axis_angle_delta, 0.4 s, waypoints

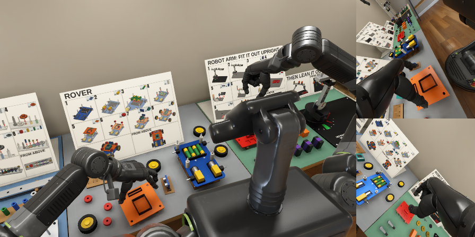R 409 -186 306, 0 0 -100, 92 40 0, 17, tips 15 24 124, 15 69 126, 6 44 74, -10 40 66, -21 40 59. L 307 230 82, 0 0 -100, -24 97 0, 96, tips 15 12 123, 23 -104 125, 6 -104 125, -10 -40 66, -21 -39 60. Base. Camera -156 249 758, 73 -23 -64, -30 -95 0

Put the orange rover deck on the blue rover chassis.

right position: 0.0 0.0 0.0; rotation: -0.08 -0.79 -0.61 0.1; gripper: 1.8; thumb: 0.0 0.0 0.1; index: 0.0 -0.1 0.0; middle: 0.0 0.0 0.0; little: 0.0 0.0 0.1
left position: 0.1 0.0 -0.9; rotation: 0.48 -0.69 0.53 0.4; gripper: 7.4; thumb: 0.0 -1.5 0.1; index: 0.0 1.2 0.0; middle: 0.0 1.7 0.0; ring: 0.0 -0.1 0.0; little: 0.0 0.0 0.0
base: 0.0 0.0 0.0
